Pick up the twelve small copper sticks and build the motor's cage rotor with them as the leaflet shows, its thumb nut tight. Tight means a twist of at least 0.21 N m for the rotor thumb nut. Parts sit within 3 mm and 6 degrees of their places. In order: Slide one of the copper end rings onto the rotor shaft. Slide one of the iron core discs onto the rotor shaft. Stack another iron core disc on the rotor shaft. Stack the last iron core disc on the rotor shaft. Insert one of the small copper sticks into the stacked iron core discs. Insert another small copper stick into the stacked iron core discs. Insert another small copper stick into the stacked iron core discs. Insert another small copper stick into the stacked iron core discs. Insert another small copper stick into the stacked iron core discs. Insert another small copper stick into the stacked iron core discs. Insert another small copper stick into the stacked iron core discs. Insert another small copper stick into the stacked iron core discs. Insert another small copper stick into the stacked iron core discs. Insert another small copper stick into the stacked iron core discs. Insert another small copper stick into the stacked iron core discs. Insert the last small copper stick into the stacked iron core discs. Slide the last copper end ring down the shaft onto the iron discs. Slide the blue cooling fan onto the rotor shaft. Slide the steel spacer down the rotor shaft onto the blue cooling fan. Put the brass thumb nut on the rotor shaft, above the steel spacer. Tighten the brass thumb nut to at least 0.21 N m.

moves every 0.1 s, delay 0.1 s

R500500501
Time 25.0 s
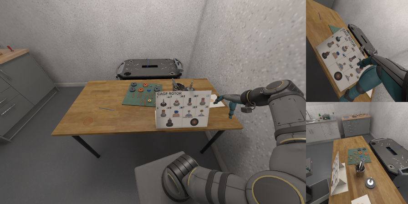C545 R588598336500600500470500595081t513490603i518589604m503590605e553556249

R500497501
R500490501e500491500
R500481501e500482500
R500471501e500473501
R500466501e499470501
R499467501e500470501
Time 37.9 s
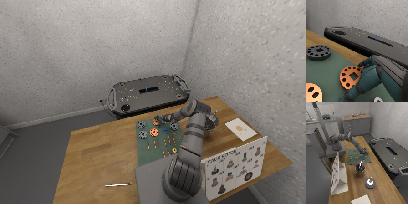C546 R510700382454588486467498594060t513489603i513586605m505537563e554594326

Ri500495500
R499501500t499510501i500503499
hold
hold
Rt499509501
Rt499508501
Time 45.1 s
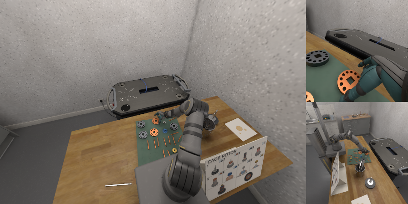C546 R509696385455588482461499592060t513490603i513588604m505537562e551592326

R498516499
hold
hold
R500501500
hold
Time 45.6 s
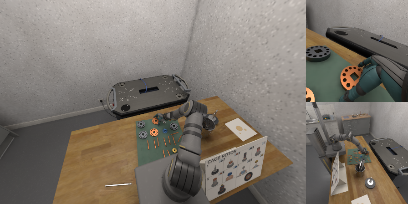C546 R509700385455588482461499592060t513489603i513588604m505537562e552596327

hold
hold
Rt499500500
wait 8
Rt499504501i500498500
Rt499510502i500495501
Ri500495501
Ri500497500
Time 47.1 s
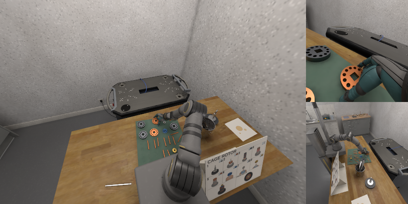C546 R509700385456588482461499592057t513490603i513583606m505537562e551595327

Rt499509501i500503499
hold
Rt499505501i500503499
Rt499514503i500493502m500500499
Rt499523503i500483502m500500497
Rt500529502i501478502
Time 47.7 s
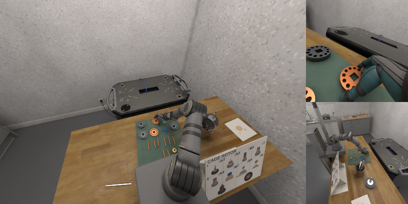C546 R509700385456588482461499592053t514493604i513580607m505537562e551595328

Rt500525501i501482501m500500497
Rt499524500i501484500m500500497
hold
Ri500483500m500500497
Rt499524500
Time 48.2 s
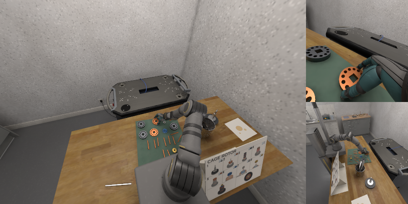C546 R509699385456588482461500592045t515498605i513575607m505537556e551595328

hold
Rm500500498
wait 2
R499499501m500501498
R499494501
R499485501
R502474501501501500500
R512462498500503500500
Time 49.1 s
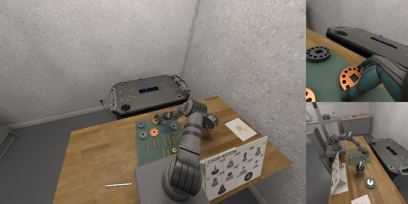C546 R509698385456588482461499592045t513500605i512576607m505538553e551593326

R524452495500507500500
R539449490500511500500
R551449487500514500500
R559451485500516500500
R562452484500516501500
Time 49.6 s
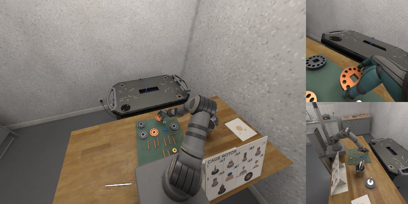C546 R520681382454588488472499596045t513500605i512576607m505538552e555576316

R564452484500517501500
R564453483499517500500
R565454484499517500500
R566455485499517500500
R568457487500518500500
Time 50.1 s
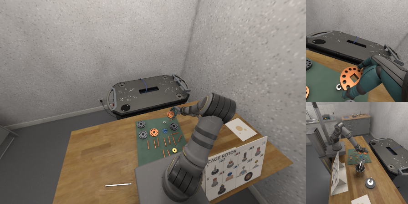C546 R544663377452588498494499600045t513500605i512576607m505538552e555563302

R569460488500518500500
R571464491500519500500
R573468493500519500500t503523500i502481500
R575473496499519500500
R576478498499519500500
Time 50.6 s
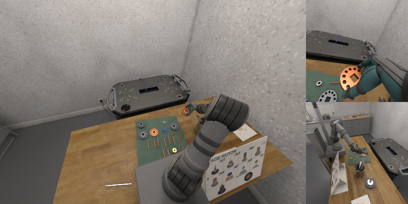C546 R570649373453588510518499598045t513500605i513576607m505538552e555559295

R577484501500519500500
R578489503500519500500
R579495506500519500500
R579499509500519500500
R578503511500519499500
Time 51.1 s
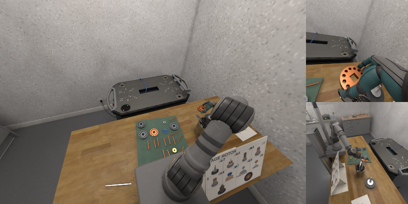C546 R600644374456588520541500591045t514500605i513577607m505538552e562565297

R578505512500519499500
R577509512500518499500
R576513512500518499500
R572520511500517499500
R566525511501516499500
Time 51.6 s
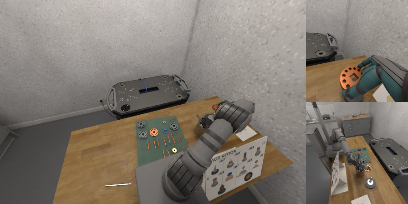C546 R629647379462588529562501579045t514500605i513577607m505538552e573580304

R553526509501513499500
R540524508501510499500
R525517505
hold
Rt503521500i500480500
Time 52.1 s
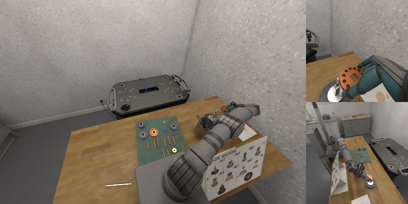C546 R647656382467588534572500569045t514500605i513577607m505538552e581597306

hold
hold
R499499500500501500500
hold
hold
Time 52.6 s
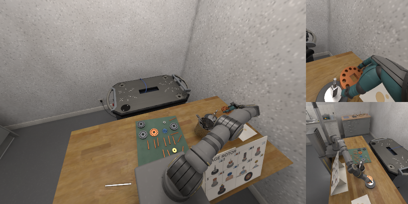C546 R648657382468588535573500568045t516500605i512576607m505538552e581598306

Rt500522500
R498499501
R493502506499499499500
R486506511499498498500
R480509516498497498500
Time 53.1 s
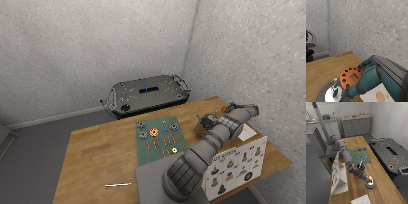C546 R647657383468588535573500569045t515500605i512576607m505538552e580597307

R477511518498497498500t499521500
R476514518498497498500
R479517516
R485524511499498498500
R491530506
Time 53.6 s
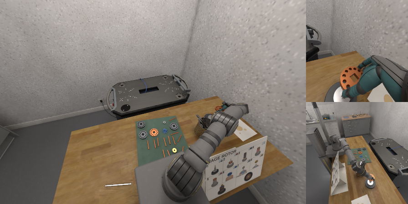C546 R639663389469590532570499571045t513500605i512577607m505538552e577597310

R496533503
R498531501
R499522500
R500512500
hold
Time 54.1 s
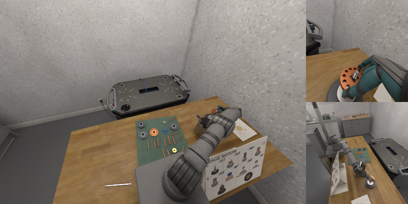C546 R638674390469590531570499571045t513500605i512577607m505538552e578603311

hold
hold
R499499500
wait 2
R499501500500502501500
R499503500500503502500
R499506500500503502500
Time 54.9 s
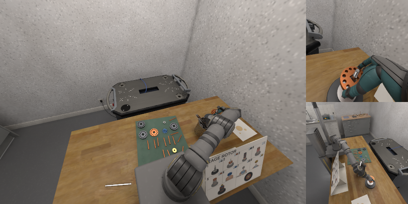C546 R638674390469590531570499571045t513500605i512577607m505538552e578603311

R499508500
R499506500
R499503500500501500500
hold
hold
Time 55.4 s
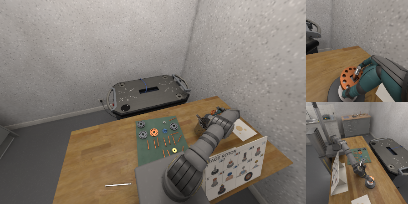C546 R638677390469589532572500569044t513500605i512577607m505538552e578604311

hold
hold
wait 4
R499507500
R499515500
R499523499
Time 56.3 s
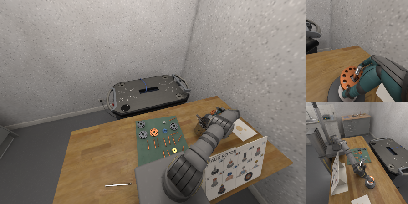C546 R638679390469589532572500569044t513500605i512577607m505538552e578605311

R499527499i502479500
R499528500500500501500
R498528500
R498525500
R498520500
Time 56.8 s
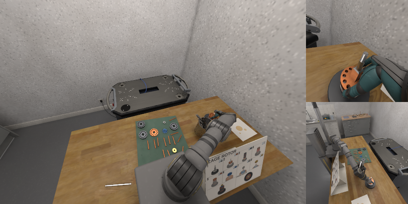C546 R638689390468589532572501569044t513501605i512577607m505538552e579615311

hold
R499507500
hold
hold
hold
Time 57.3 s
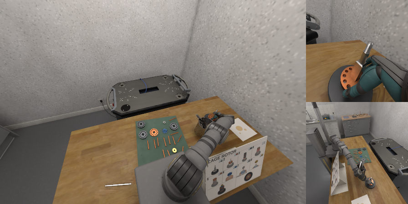C546 R638692390468589532572501569044t513501605i512577607m505538552e579619311

hold
Rt501515501i501483501
Rt500505501i500494501
Rt500499500i500501500
Rt500499500i500501500
R499500500t500498500i500501500
Rt500498500i500501500
Rt500494499i500503499m500500501
Rt500493498i501506498m500499505
Ri501508498
Rt500496499i501509497m500500505
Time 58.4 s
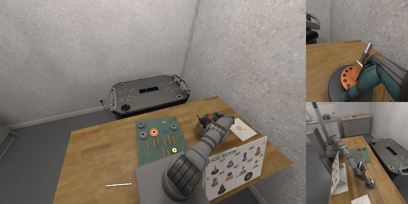C546 R638693390468589532572501569055t513493604i512584605m505537556e580618311

Rt500497499i501506498m500500505
Ri500503499
Rm500499503
Rm500500502
Rm500500502
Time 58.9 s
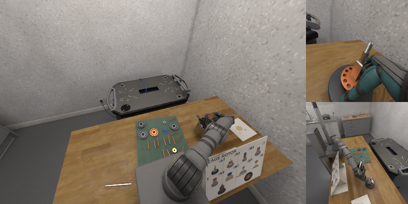C546 R638693390468589532572501569061t513490603i513589604m505537562e580618311

hold
hold
Rm500500501
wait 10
Rm501500500
hold
hold
hold
hold
hold
hold
hold
hold
Rm499500501
hold
hold
hold
Rm500501500
hold
hold
hold
hold
hold
hold
hold
hold
R499498501
R499490501
R499479501m500499500
R499462501
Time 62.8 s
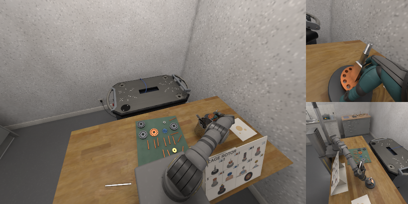C546 R638691390468589532573501569061t513490603i513589604m505537563e580616311

R499448500
R499438500e491450501
R499434500e488453502
R499441500
R499451500500500500500
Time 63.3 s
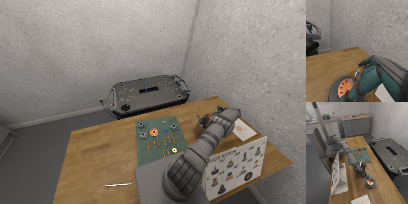C546 R638669390468589533572501569061t513490603i513589604m505536562e577599312

R499468500
hold
hold
hold
hold
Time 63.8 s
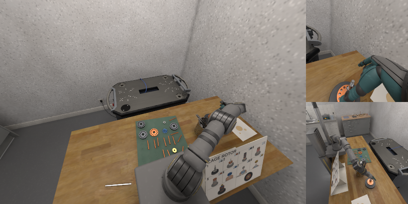C546 R638662390468589533572501569061t513490603i513589604m505536562e575595311

hold
R495489499500499500500
R490476497500498500500
R483459495500496500500
R477447493500494500500
R469440491500492500500
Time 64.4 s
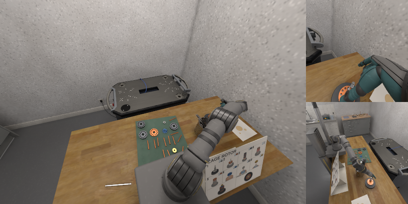C546 R634652389467589532570500571061t513490603i513589604m505536562e572586310

R461438489500491500500
R452443486500489500500
R443452484500487500500
R436464482500485501500
R431474480500483501500
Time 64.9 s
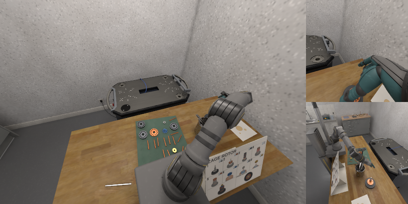C546 R617632383464589528560499580061t513490603i513589604m505536562e561567302

R427482479500482501500
R426486479500482501500
R425490479500482501500
R425492480500481501500
R424497482500481501500
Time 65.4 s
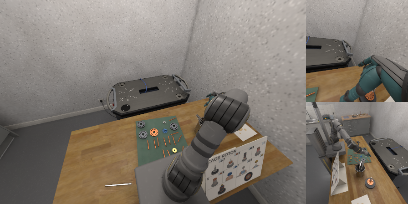C546 R589627375458589520541499591061t513490603i513589604m505536562e549556291

R423501484500481500500
R423508487500481500500
R423513489500481500500
R425519493500481501500
R426524495500481501500
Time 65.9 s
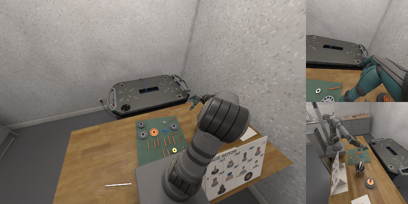C546 R560629370455589510518498598061t513490603i513589604m505536562e541551284

R428530498500481501500
R430534501500482501500
R432539503500482501500
R435541505500483501500
R437545507500483501500
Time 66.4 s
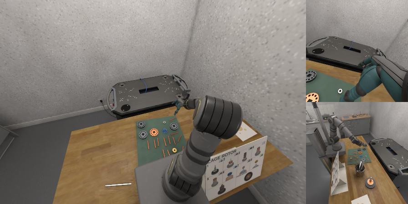C546 R534642370453588498494498600061t513490603i513589604m505536562e539552289

R439547508500484500500
R440549510500484500500
R441550511500485500500
R441551511500485500500
R441551511501485501500
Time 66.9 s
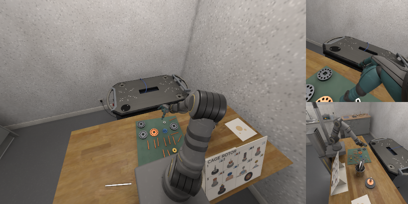C546 R511660373454588488473499596061t513490603i513589604m505536562e542561304

R442551511501485501500
R443551511501485501500
R444550511501485500500
R447547511501486500500
R455540509501489500500
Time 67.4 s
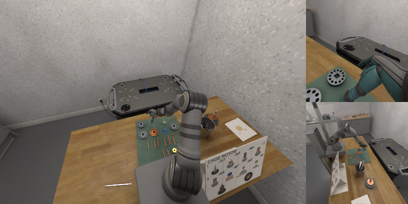C546 R490679377457588480454498589061t513490603i513589604m505536562e539577321

R465531507501491500500
R478520505
hold
R496504502500499500500
hold
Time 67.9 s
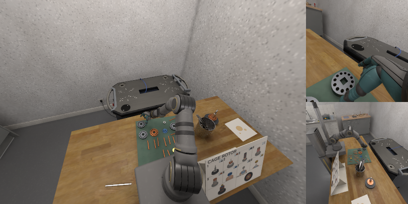C546 R481688378458588477447497585061t513490603i513589604m505536562e535585327

hold
hold
R493505495
R486512491
R483520489
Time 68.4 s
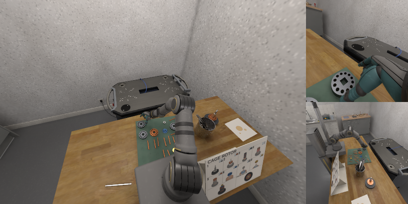C546 R479689378458588477447497585061t513490603i513589604m505536562e535586327

R485525491
R490525494
R495522497
R498515498
hold
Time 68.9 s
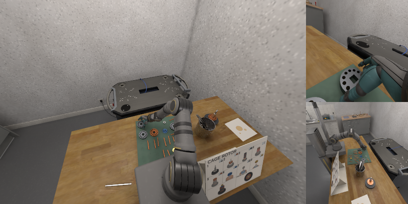C546 R475697375458588477447498585061t513490603i513589604m505536562e535593330

hold
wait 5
R501500501
hold
hold
hold
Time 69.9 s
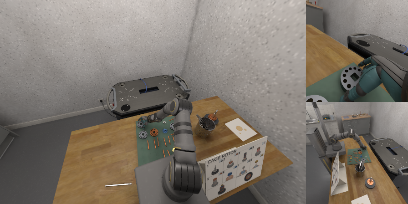C546 R475699375458588477447497585061t513490603i513589604m505536562e535594330

Rt500508501i500497501
Rt500510502i500495502
Rt500509501
Rt500507501i500495501
Rt500505500i500495500
Rt500499500i500497500
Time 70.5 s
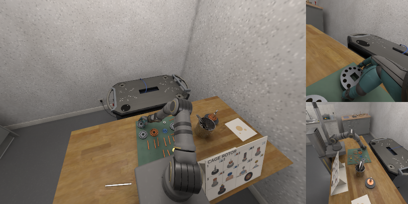C546 R475699375458588477447497585047t513499605i513582606m505536562e535594330

Rt500506500i500499500
Rt500520501i500486502m500500498
Rt501533498i501474501m500500497
Rt502536496i501469499
Ri501470499m500500497
Ri501471499m500500497
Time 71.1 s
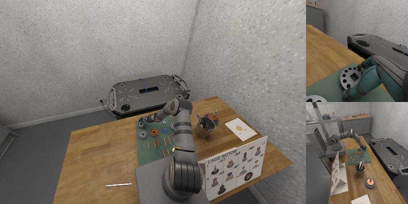C546 R475698376458588477447497585044t512500605i513578607m505536560e535594330

R501500499
R501497499m500500497
R501493499
R501485499
R502476500m500500498
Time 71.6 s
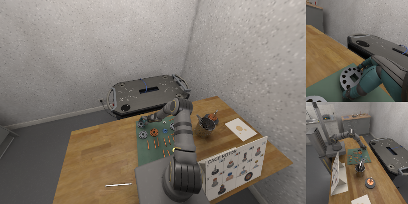C546 R475697375458588477447497585043t512500605i513576607m505536555e535592330

R511466498500503500500t504537495
R522461497499506500500t503537490i502475492m500501498
R539458495499510500500t503534485i505472481
R552460492500512500500t498494504i499506499m500501501
R544472493500510500500t498488505i500498501m500500509
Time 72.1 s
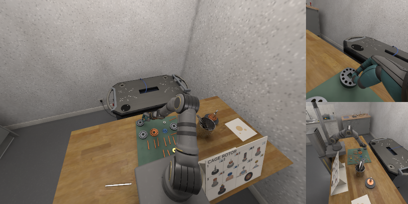C546 R485683374456588480454497589000t515541600i514546604m505537553e540579323

R528484495t498491505i500499501
R512494498t499497502i500496500
Rt499503501i500496499
Rt499505500m500500501
Rt500505500
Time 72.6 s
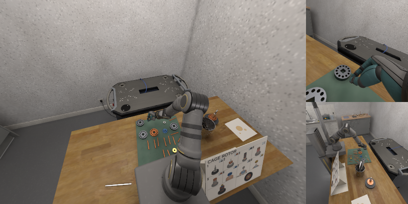C546 R491679373455588483459497591000t513532605i514543605m505537562e542574319

R499500501t500503499i500497499
R495503503500499500500t500488502i499511502
R492505506500498500500t500467501i498533501
R489507508500497500500t500458498i499544498
R488508509499497500500t500466496i500535496
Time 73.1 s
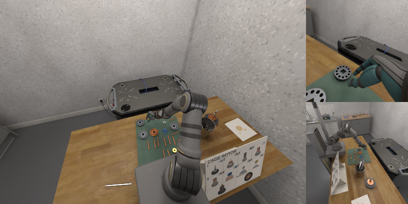C546 R490680374456588482458497591033t512508607i512570608m505537563e541576321

R488508509499497500500
R488508510499497500500t500492498
R488508509500497500500
R488508510500497500500
R488509510500497500500
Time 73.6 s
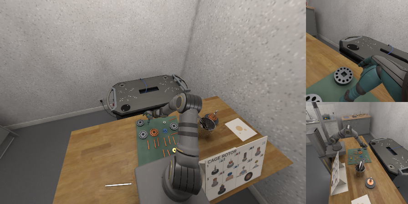C546 R485683378456588479454498589061t512489603i513589604m505537563e539580324

R488509510500497499500
R488509509500497499500
R487508509500497500500
R488508509500497500500
R489507509500497500500
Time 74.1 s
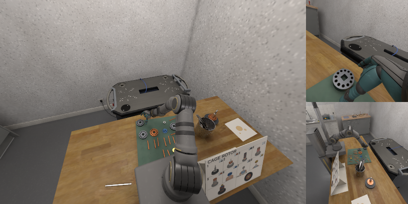C546 R480687381458588477450499587061t513489603i513589604m505537563e535585327

R492505506
hold
hold
hold
hold
hold
